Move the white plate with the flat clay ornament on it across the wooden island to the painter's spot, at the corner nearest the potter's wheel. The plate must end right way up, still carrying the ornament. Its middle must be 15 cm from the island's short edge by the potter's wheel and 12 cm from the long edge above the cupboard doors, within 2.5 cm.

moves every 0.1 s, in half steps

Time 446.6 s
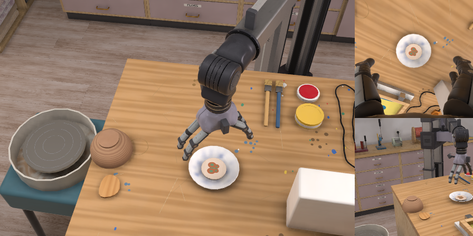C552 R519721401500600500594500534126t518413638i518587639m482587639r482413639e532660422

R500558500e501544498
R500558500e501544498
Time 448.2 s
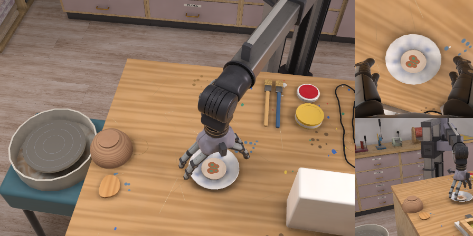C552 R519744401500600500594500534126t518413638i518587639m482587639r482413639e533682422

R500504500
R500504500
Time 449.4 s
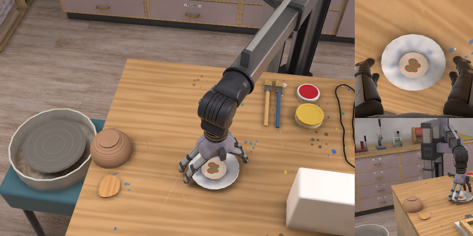C552 R519749401500600500594500534126t518413638i518587639m482587639r482413639e532688422

R500506500
R500506500
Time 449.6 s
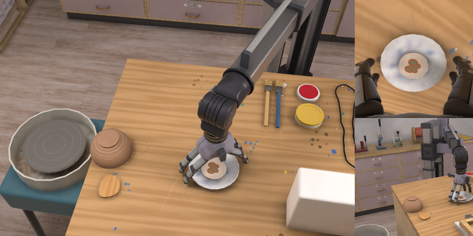C552 R519750401500600500594500534126t518413638i518587639m482587639r482413639e532688422

R500504500
R500502500
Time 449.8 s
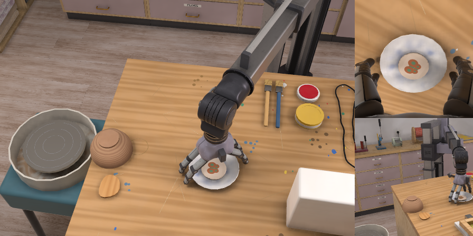C552 R519750401500600500594500534126t518413638i518587639m482587639r482413639e532689422

R500502500
hold
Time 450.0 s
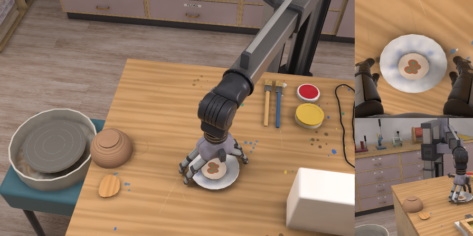C552 R519750401500600500594500534126t518413638i518587639m482587639r482413639e532689422

hold
hold
R501500498t500501501i500499501m500499501r500501501
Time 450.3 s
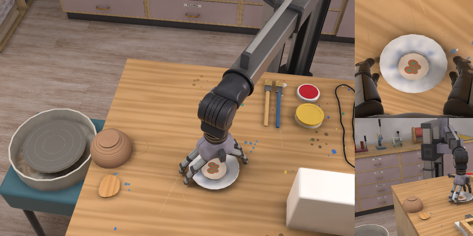C552 R519750401500600500594500534126t518413638i518587639m482587639r482413639e532689422

R502500496t500504502i500494503m500494503r500506503
Rt500502501i500498501m500498501r500502501
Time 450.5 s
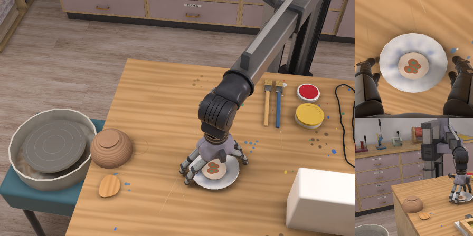C552 R519750401500600500594500534126t518415640i518584640m482584640r482416640e533689422

Rt500504503i500496503m500496503r500504503
hold
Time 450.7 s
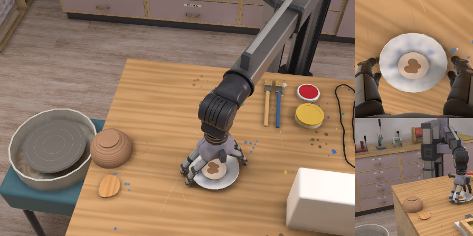C552 R519750401500600500594500534126t518417641i518583641m482583641r482417641e533689422

Rt500503502i500497502m500497502r500503502
Rt500504502i500495503m500495503r500505503
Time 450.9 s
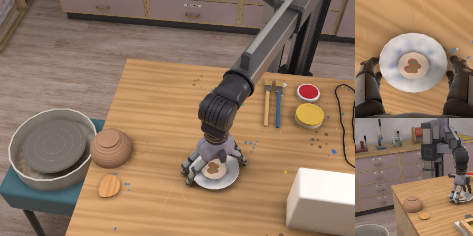C552 R519750401500600500594500534126t518419642i518582642m482582642r482418642e533689422

Rt500504502i500495503m500495503r500505503
Rt500503502
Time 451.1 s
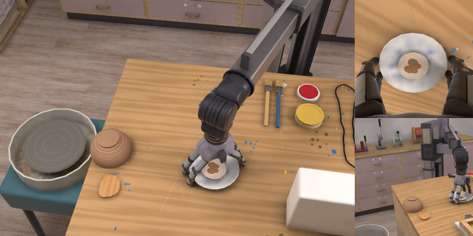C552 R519750401500600500594500534126t518421644i518578644m482578644r482422644e533689422

Rt500502502i500495503m500495503r500505503
Rt500502501i500495502m500495502r500505502
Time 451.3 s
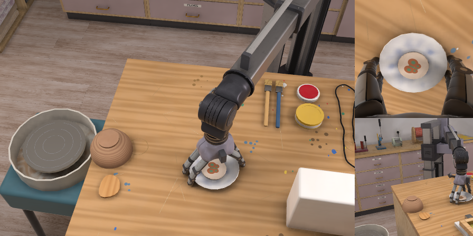C552 R519750401500600500594500534126t518422645i518576646m482576646r482423645e533689422

Rt500503502i500495502m500495502r500505502
Rt500504502i500495501m500495501r500501500
Rt500505502i500499501m500501500
Ri500492503m500491503r500508503
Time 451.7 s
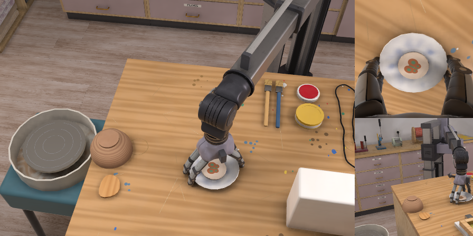C552 R519750401500600500594500534126t518425646i518574646m482575646r482424645e533689422

Rt500510503i500483505m500482505r500518506
Rt500514504i500473506m500472506r500525507
Rt500515504i500475505m500475506
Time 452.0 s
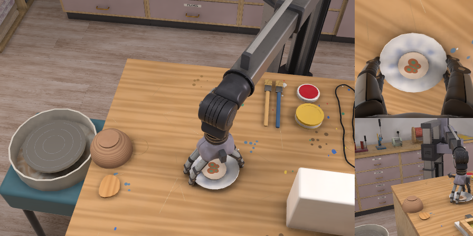C552 R519750401500600500594500534126t519425646i518571647m482572647r482426646e533689422

Ri500477505
R498500499r500523506
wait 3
R498496499
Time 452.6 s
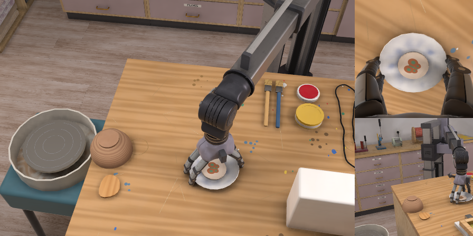C552 R519750401500600500594500534126t519426646i518570647m482571647r482426646e533689422

R498484499e499482497
R500470500e501470498
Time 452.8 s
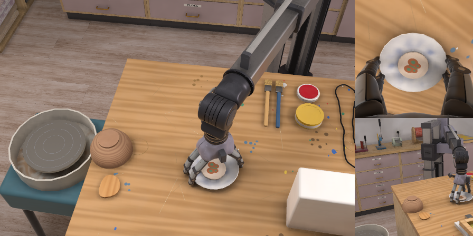C552 R519749401500600500594500534126t519425646i518570647m482571647r482426646e533688422

R502466501e501466498
R500476500e500478500
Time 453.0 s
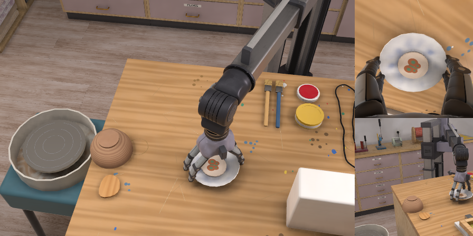C552 R519745401500600500594500534126t519425646i518570647m482571647r482426646e533684422

hold
hold
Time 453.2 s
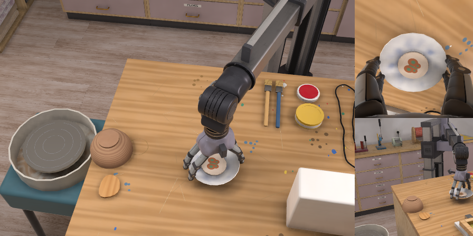C552 R519744401500600500594500534126t519425646i518570647m482571647r482426646e532682422

hold
hold
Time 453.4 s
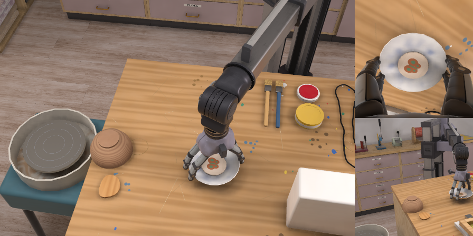C552 R519744401500600500594500534126t519425646i518570647m482571647r482426646e532683422

R498500504
R498498505i500479505m500478505r500524506
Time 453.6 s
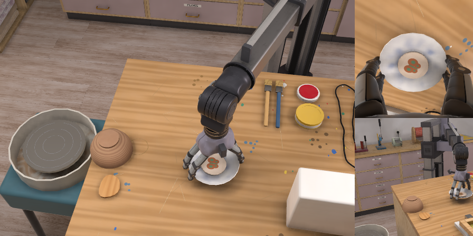C552 R518744401500600500594500534126t519425646i518570647m482571647r482426646e532683422

R498498510
R495500515
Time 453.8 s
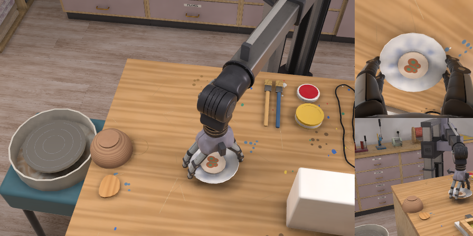C552 R518744402500600500594500534126t519426646i518571647m482571647r482426646e532682423

R491500520
R489500526
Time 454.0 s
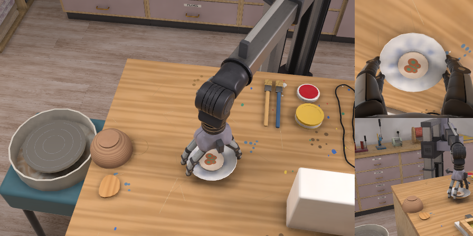C552 R517744405500600500594500534126t519426646i518571647m482571647r482426646e531682425

R486500531
R485500535
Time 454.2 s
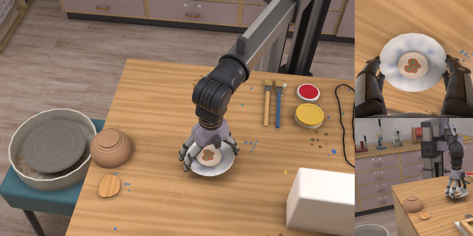C552 R515744408500600500594500534126t519426646i518571647m482571647r482426646e530682428

R482500540
R481500544
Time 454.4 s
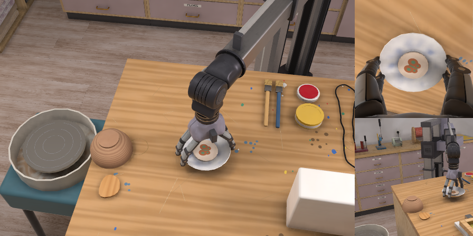C552 R513744413500600500594500534126t519426646i518571647m482571647r482426646e528682432

R480500546
R479500548
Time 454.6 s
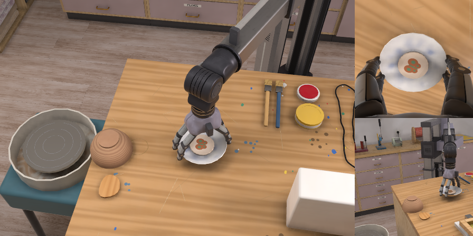C552 R511744418500600499594500534126t519426646i518571647m482571647r482426646e526682437

R477500553
R474500554
